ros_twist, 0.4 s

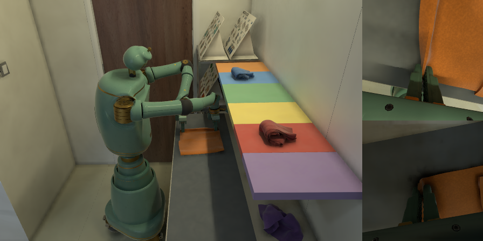R 569 74 871, 9 -2 -100, 6 -100 3, 5. L 355 62 871, 0 -3 -100, 6 -100 3, 5. Base. Camera 416 -1417 1767, -4 87 -49, 100 3 -3

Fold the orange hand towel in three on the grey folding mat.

right_twist: {linear: {x: 0.002, y: -0.016, z: 0.067}, angular: {x: 0.15, y: -0.15, z: -0.01}}
right_gripper: {position: 0.005}
left_twist: {linear: {x: 0.002, y: -0.014, z: 0.065}, angular: {x: 0.16, y: -0.03, z: -0.02}}
left_gripper: {position: 0.005}
cmd_vel: {linear: {x: 0.000, y: 0.000}, angular: {z: 0.000}}
